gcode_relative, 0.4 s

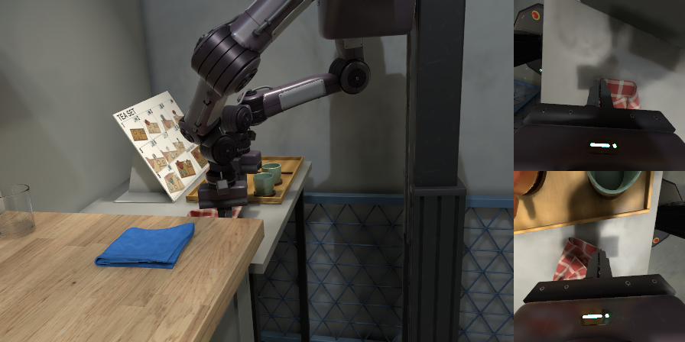R 358 -89 49, 0 0 -100, -99 16 0, 2. L 367 81 20, -1 0 -100, 99 15 -1, 2. Base. Camera 111 1169 515, 15 -94 -30, -99 -14 -7

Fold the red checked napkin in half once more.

T1 G91 G1 X23.8 Y0.8 Z54.0 A-0.8 B-4.1 C3.4 S0.8
T2 G91 G1 X19.7 Y29.2 Z54.0 A-0.1 B-0.6 C-13.0 S3.0
